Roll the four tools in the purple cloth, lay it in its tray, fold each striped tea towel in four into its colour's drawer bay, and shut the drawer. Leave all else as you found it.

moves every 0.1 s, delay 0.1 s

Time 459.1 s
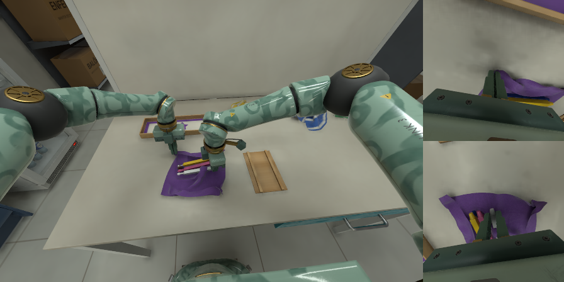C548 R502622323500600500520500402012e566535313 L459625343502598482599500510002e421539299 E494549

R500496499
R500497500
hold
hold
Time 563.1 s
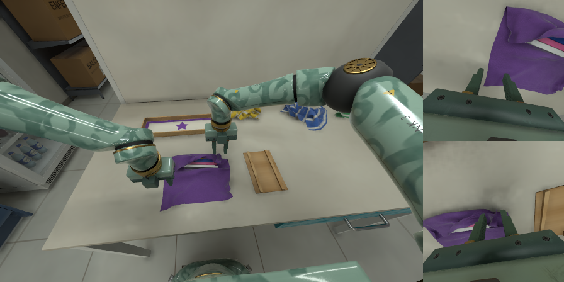C548 R508619338501599487600500506032e565533313 L459613301500600508600500510043e401517287 E494549

R501508499498500500484 L504506482495500500495
R501504499 L504505484496500499500
R500501500500501500484 L503504486497500499500
L502503490497500500500
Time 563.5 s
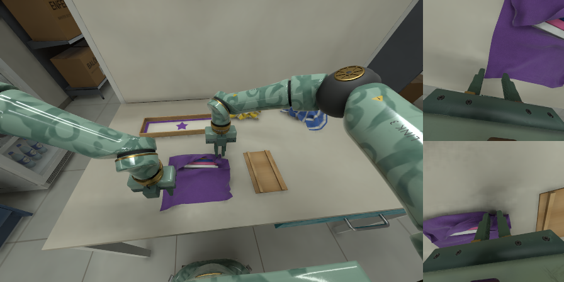C548 R508622338501599484600500506002e563536313 L461615294500600501599500510038e401520289 E494549

L501502493
hold
hold
hold
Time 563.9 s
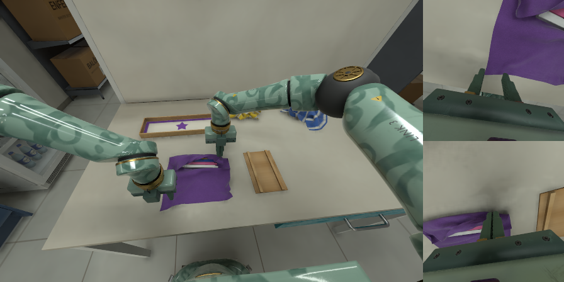C548 R508622338501599484600500506002e563537313 L461616292500600499600500510038e402520289 E494549

R501496498503499500500
R501493496507499501500
R502490495510500501500 L500499499
R502489494512500501500
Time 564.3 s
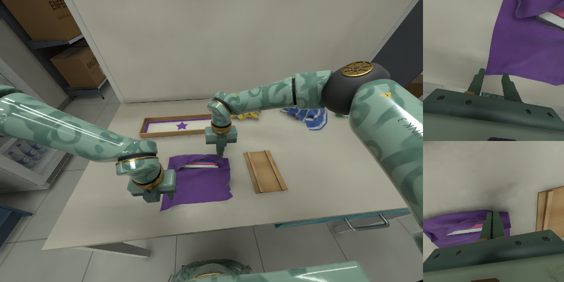C548 R508620337501600491600500506002e565534313 L461616292500600499600500510038e402520289 E494549

R502490491513500501500
R502491489513500502500
R502492488514500502500
R502494487514500501500
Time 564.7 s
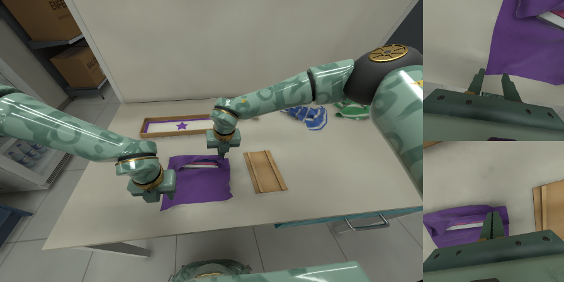C548 R509616333499599510600501506002e571528311 L461616292500600499600500510038e402520289 E494549

R503498487514500501500
R504501487514500501500
R503503487514500502500
R503504488514500502500
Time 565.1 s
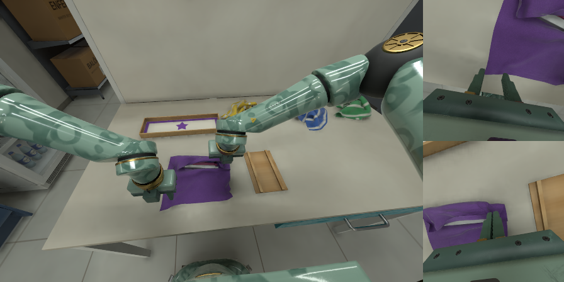C548 R511616328496594534600502507002e572524311 L461616292500600499600500510038e402520289 E494549

R502506489514500501500
R502508490513500501500
R502508492511500501500
R501507495508500501500
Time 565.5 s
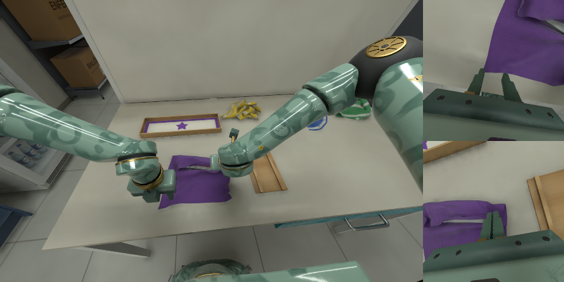C548 R512619324495587549600502507002e569525311 L461616292500600499600500510038e402520289 E494549

R500504497505500501500
R500501499502500500500
hold
hold
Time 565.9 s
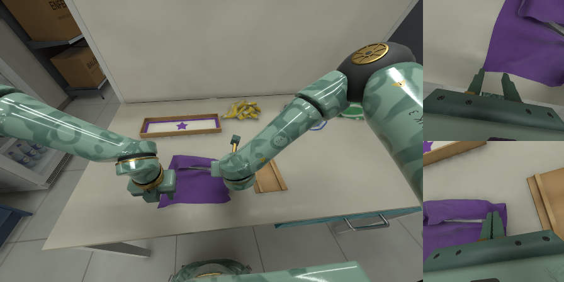C548 R512620323494584554600502507002e566527312 L461616292500600499600500510038e402520289 E494549

R502500499500500500515
R504501498500500500520
R504501497
R504500495499501500531
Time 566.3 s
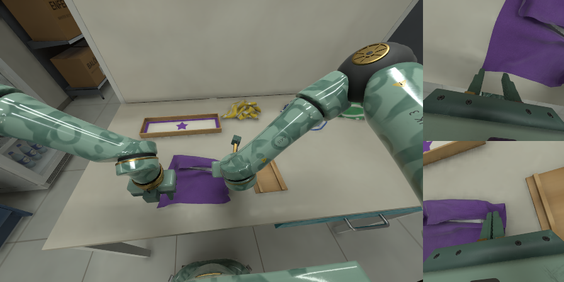C548 R512621323494584554600502508002e567527312 L461616292500600499600500510038e402520289 E494549

R504498493498501500500
R503495491497500500512
R502493488495500499500
R502492485493500499500
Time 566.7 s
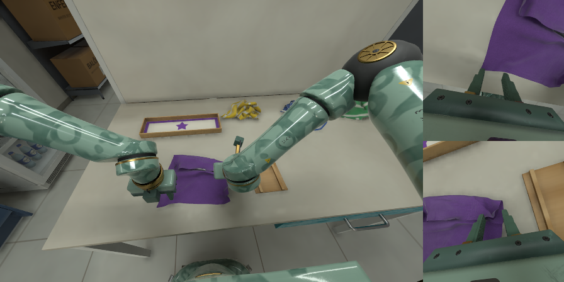C548 R514619319495586550600502507038e569525311 L461616292500600499600500510038e402520289 E494549

R501494483490500499500
R502496482488500499500
R502497480486500498500
R502497478484500498500
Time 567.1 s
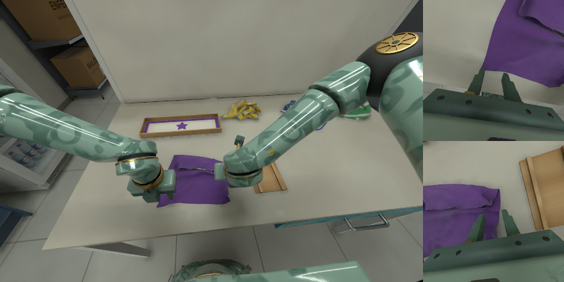C548 R515617312496593538600502506038e571524311 L461616292500600499600500510038e402520289 E494549

R501497477483500498500
R501497478483500499500
R500497479483500499500
R500497482485500499500
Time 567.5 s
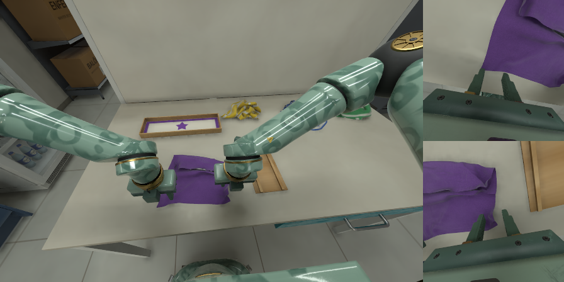C548 R515616303498599514600501506038e575523310 L461616292500600499600500510038e402520289 E494549

R500498486489500499500
R500499491493500499500
R500500495
hold
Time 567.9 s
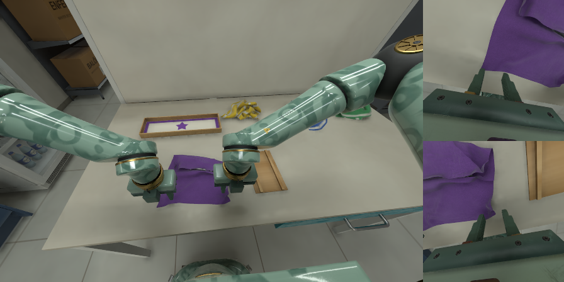C548 R515615298500600500600500506038e576525310 L461616292500600499600500510038e402520289 E494549

hold
hold
R498504498500501500500 L500503499
R496508495 L499508498500500500503
R494513493500502500500 L497512497500501500500
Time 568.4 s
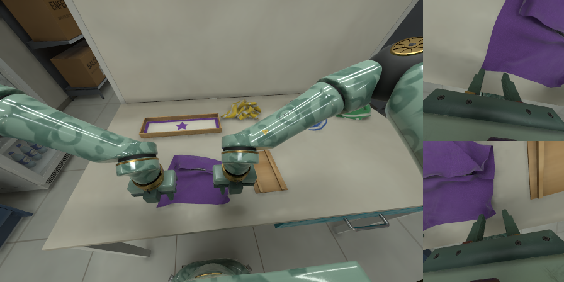C548 R514617297500600500600500505038e575526310 L461618292500600499600500510041e402521290 E494549

R493515492500502500500 L496514497500502500495
R492516492500502500500 L496515497
R492515492500502500500 L496514497501501499500e494514499
R493512493500502500500 L497511497501501499500e492515498
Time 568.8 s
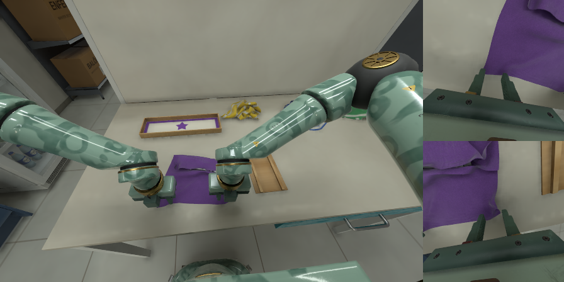C548 R511623294500600500600500503038e571530312 L460623291500600499600500508036e402524290 E494549

R495508495500502501500 L498507498500501500500e495513499
R498504497 L499504499
hold
hold
